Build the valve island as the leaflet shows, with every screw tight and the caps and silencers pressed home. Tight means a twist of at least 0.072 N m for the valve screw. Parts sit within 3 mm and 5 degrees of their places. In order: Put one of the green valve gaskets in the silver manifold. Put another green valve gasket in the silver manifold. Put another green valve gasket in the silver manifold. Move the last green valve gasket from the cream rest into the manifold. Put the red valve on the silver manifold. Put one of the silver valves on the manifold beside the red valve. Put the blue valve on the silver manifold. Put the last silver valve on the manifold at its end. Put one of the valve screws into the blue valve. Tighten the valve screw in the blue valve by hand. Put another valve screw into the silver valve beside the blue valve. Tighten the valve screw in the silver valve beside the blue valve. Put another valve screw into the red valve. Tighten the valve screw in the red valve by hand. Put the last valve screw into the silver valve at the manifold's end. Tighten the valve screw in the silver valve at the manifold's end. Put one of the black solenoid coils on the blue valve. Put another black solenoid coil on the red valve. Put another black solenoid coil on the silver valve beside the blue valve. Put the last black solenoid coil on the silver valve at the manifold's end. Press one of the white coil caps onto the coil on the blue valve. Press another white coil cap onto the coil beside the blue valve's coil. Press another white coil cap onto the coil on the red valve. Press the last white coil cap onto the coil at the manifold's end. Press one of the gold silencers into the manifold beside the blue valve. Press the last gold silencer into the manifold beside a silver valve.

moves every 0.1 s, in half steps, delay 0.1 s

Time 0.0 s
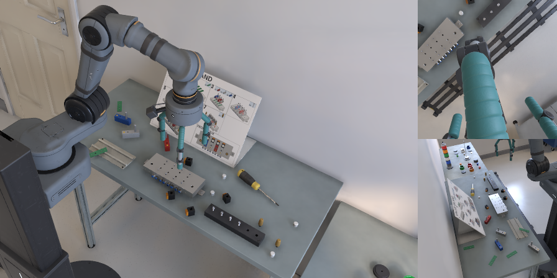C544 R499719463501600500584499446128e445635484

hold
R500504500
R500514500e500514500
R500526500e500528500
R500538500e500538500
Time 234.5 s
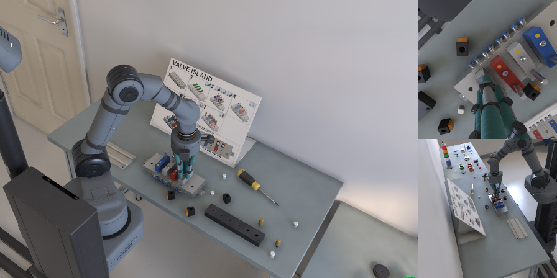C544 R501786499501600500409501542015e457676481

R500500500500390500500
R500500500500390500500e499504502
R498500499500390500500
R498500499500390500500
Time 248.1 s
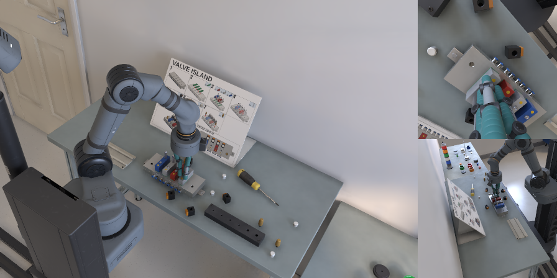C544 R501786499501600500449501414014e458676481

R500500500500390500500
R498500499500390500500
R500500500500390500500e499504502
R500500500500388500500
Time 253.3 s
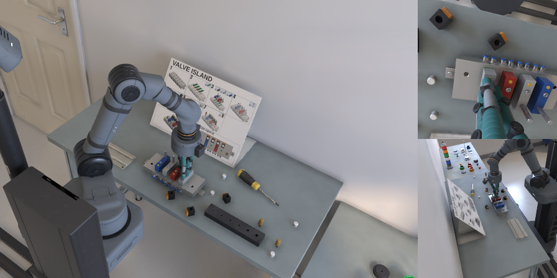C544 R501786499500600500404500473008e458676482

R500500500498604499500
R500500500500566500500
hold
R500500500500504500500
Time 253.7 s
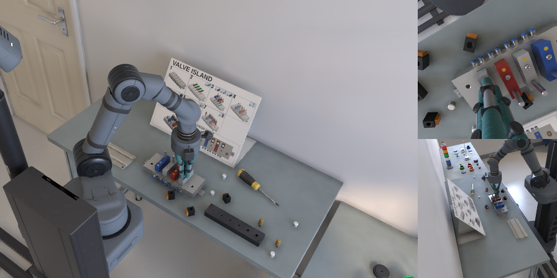C544 R501786499500600500405500532007e458676482

hold
hold
R500500500500500500510
R500500500500500500509
hold
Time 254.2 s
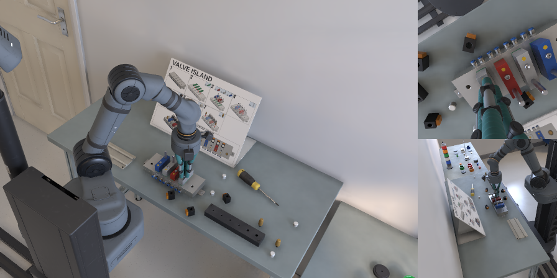C544 R501786499500600500405500533013e458676482

hold
hold
hold
R500484500
R500464500
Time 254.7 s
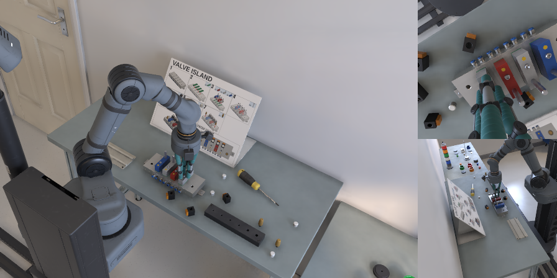C544 R501786499500600500405500533016e458676482

R505442498500496500500
R516434493500488500522
R544456481500462500500
R570490470499438502500
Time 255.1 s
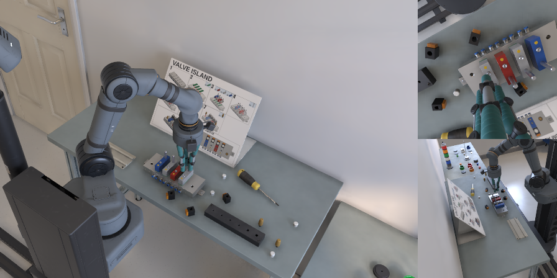C544 R504773498501600500403501525018e454673480

R584514467499428502500
R584524467502426501500e576524499
R580526468502424501500
R579528465501424498500
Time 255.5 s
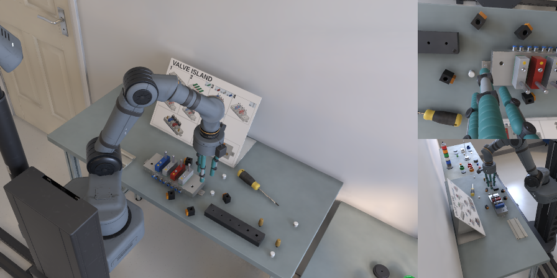C544 R521776491500600500404500472039e468676480

R578530467501426498500
R573534469501430498500
R560536475501440498500
R544538481501452498500
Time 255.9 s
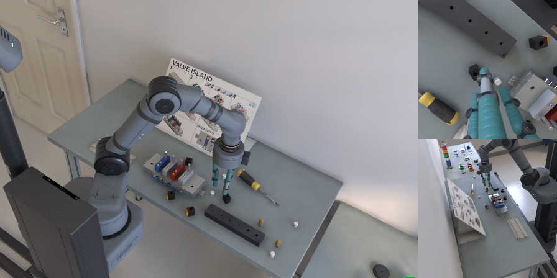C544 R538783484500600500432500427038e484682478

R525532491501472498500
R510524496501488498500
R501512498
hold
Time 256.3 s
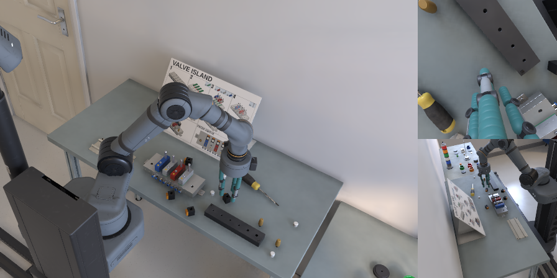C544 R542790482500600500447500415038e492686477

hold
hold
R502508501
R501518503
R501524503
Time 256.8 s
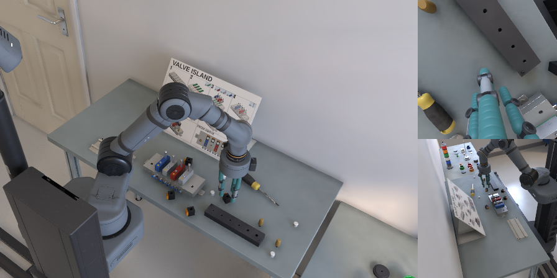C544 R542790482500600500447500415039e492686477

R499524502
R500520500
R500514500
hold
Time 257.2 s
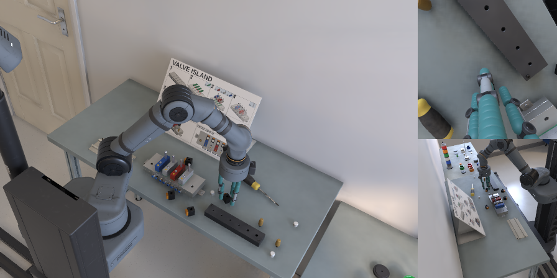C544 R543795482500600500447500415038e494688477

R500502500
R500500500500498500480
hold
hold
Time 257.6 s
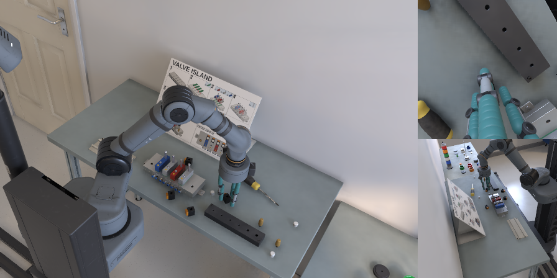C544 R543796482500600500448500415035e495688477

hold
hold
hold
R500500500500500500493
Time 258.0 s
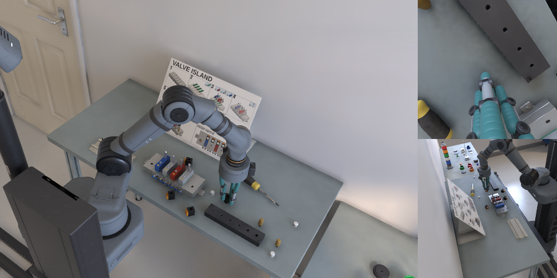C544 R543796482500600500448500415024e495688477

R500500500500500500504
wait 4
R500484500500502500500
R497462501500504500500
R492438503500512500500
R485422509500522500500
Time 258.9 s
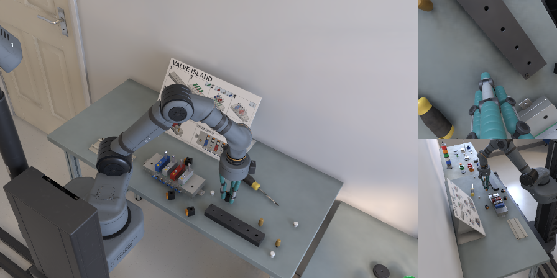C544 R542791482501600500445501416024e491685477

R468420521500532500500
R448430533499538502500
R429448542499540502500
R418468549499540502500
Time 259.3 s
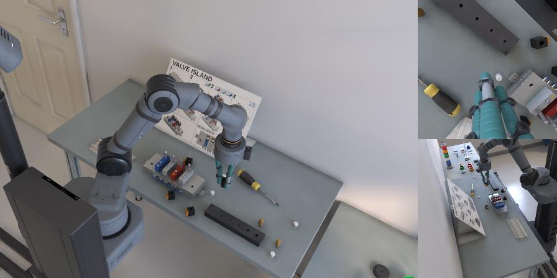C544 R536776486501600500429501430024e481679478

R413480549499540502500
R412482551499538502500
R412484551499538502500
R412484551499540502500
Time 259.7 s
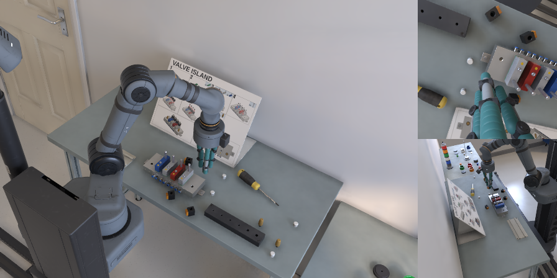C544 R517770497501600500411501454024e464675481

R414482552500540500500
R414482552502540501500
R412486551501540503500
R418492549499536502500
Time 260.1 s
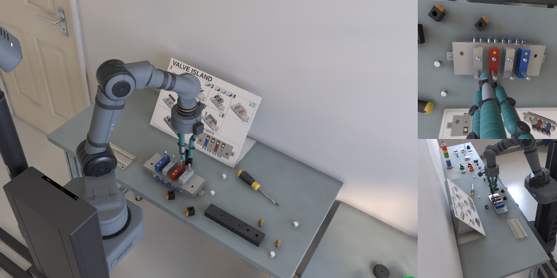C544 R499766508502600500402502482024e449672481

R431506543500528500500
R446518532502520501500
R469524518
R491522507502504501500
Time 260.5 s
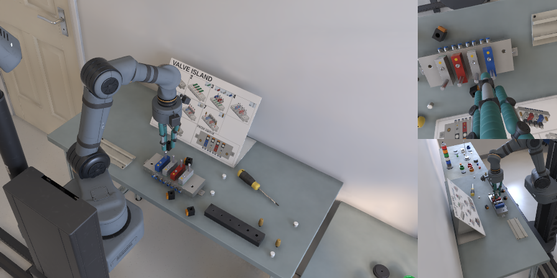C544 R482768518501600500400501505024e441672482

R500514500
R500504500500500500500
hold
hold
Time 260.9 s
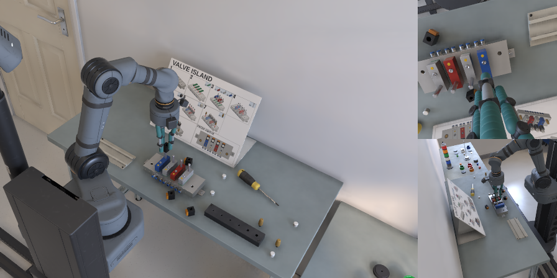C544 R482771518501600500400501506024e441672482

hold
R500504500
R499508502500502500500
R499510502
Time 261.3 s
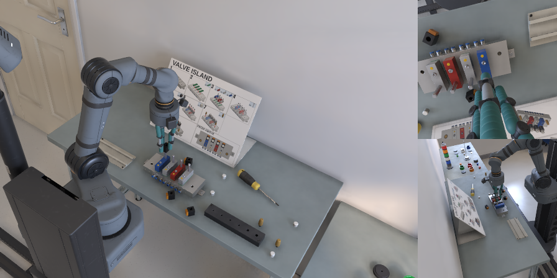C544 R482771518501600500400501506024e441673483

R500510500
R500510500
R498510499
R500512500
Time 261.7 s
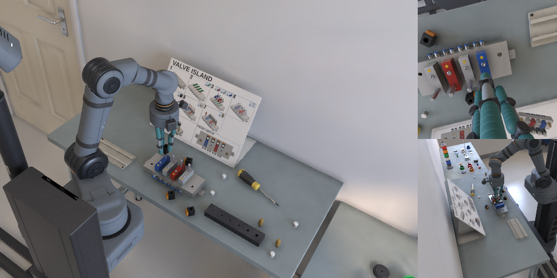C544 R482773518501600500400501506024e442673483

R500512500
R500510500
R502508501
R502508501
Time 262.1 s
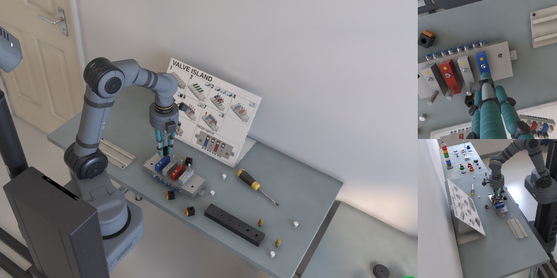C544 R481776519501600500400501506024e443673484

R500510500
R500512500
R500510500
R500510500
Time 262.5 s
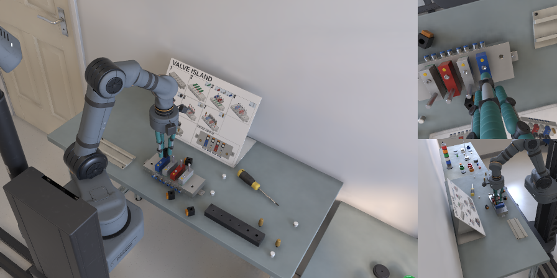C544 R482778518501600500400501506024e443674485

R500510500
R500510500e497506501
R500510500e497506501
R500510500e501504503
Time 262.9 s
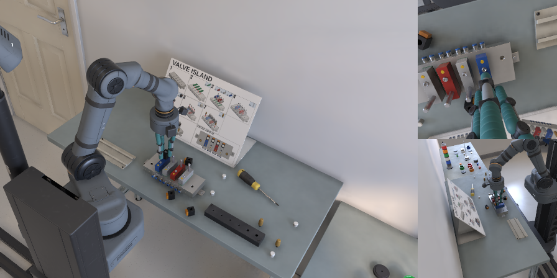C544 R481781518501600500400501506024e444675486

R502508501e503504503
R500506500
R500500500
hold
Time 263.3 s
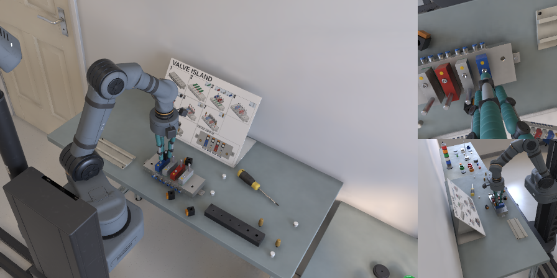C544 R482782518501600500400501506024e444675486

hold
hold
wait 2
R500500500500500500510
R500500500500500500507
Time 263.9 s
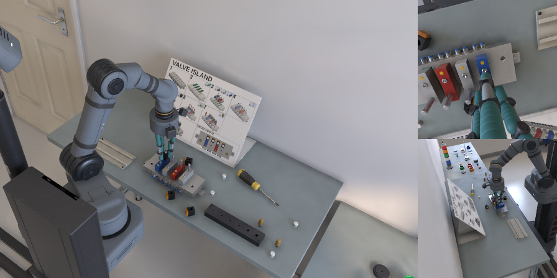C544 R482782518501600500400501506024e444675486

hold
hold
hold
hold
R500482500
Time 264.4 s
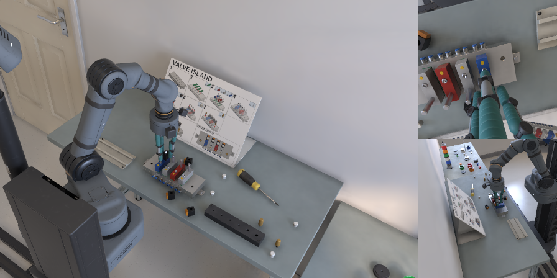C544 R482782518501600500400501506031e444675486

R502462501500498500500
R507444503500488500500
R517436505499476502507
R533460509499452502500
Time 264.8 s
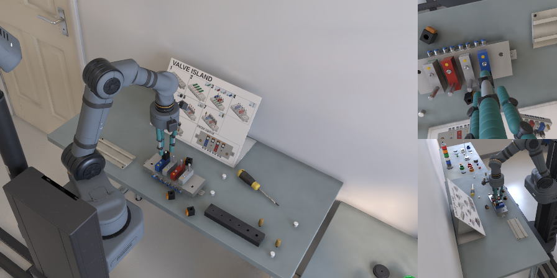C544 R483772519501600500400501500031e442674484

R545492512500432500500
R550512514500422500500
R549518513500420500500
R547522512500420500500
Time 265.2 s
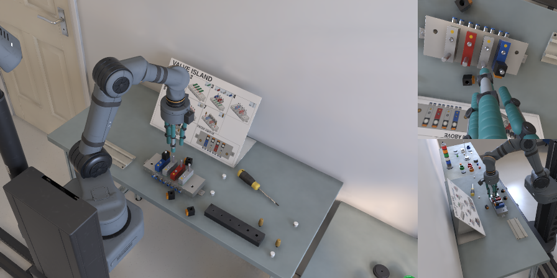C544 R492770521501600500412501452038e448674486

R545526512502420501500
R542530513502422501500
R539534511500422500500
R533538509500422500500
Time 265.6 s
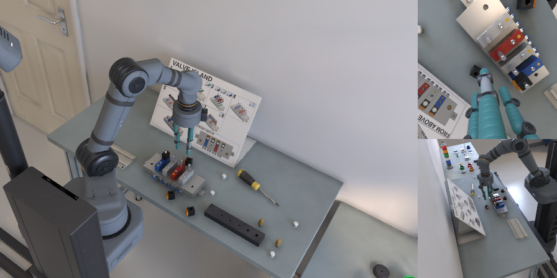C544 R503778524500600500462500408038e461678492

R527542509503424499500
R517540505503432499500
R510536502501444498500
R504530502500464500500
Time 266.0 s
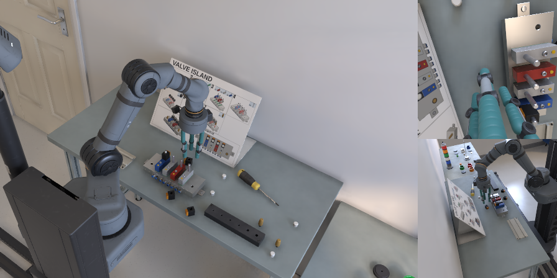C544 R507785525500600500507500400038e466680495

R502524501500482500500
R503514499502492501500
hold
hold
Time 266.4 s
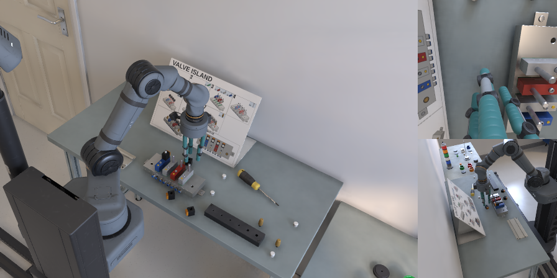C544 R507790526500600500521500402038e469682497

hold
R498508504
R500518506
R500524506
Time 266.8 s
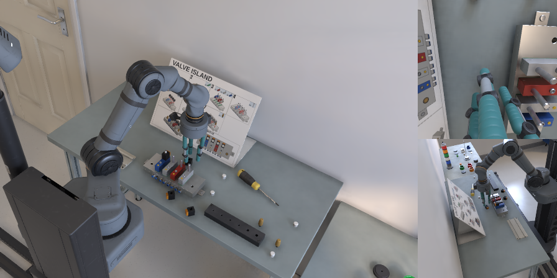C544 R507791526500600501521501402038e470683497

R500524504
R499520502
R500514500501500498500e497510503
hold
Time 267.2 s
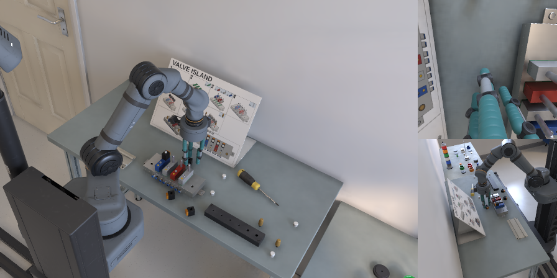C544 R507796527500600501521500402038e471685499

hold
R500500500
R500500500500500500481
hold
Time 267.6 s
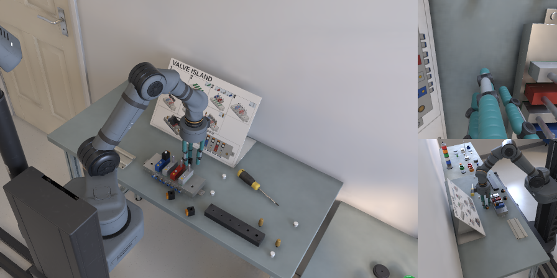C544 R507796527501600501521501402038e470685499

hold
hold
hold
hold
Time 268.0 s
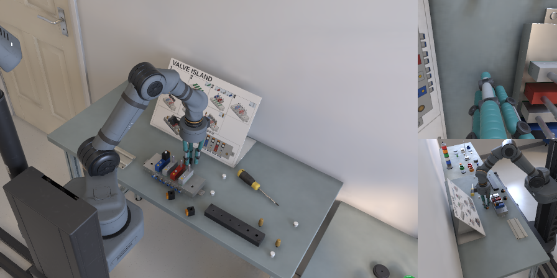C544 R507796527501600501521501402024e470685499

hold
R500500500500500500493
R500500500500500500504
hold
hold
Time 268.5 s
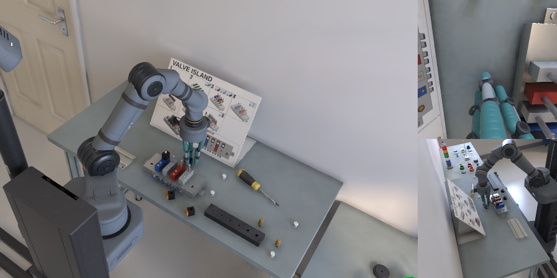C544 R507796527501600501521501402024e470685499

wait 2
R501484498500506500500
R498466495500516500500
R496454490500538500500
R491452485499560502500
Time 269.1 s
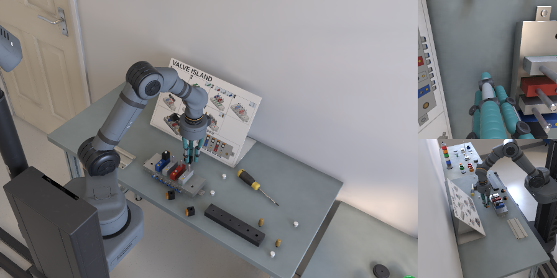C544 R507790525501600501506501400024e467682496

R488452482499572502500
R487452480498576499500
R486452475498578499500
R485452474499578502500
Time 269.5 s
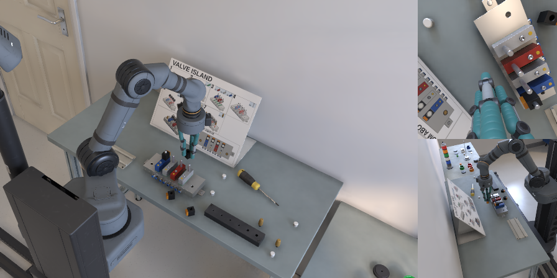C544 R504780522501600501458501409024e462679492

R485452474499578502500
R485452474499578502500
R485454472499580502500
R485454472499580502500
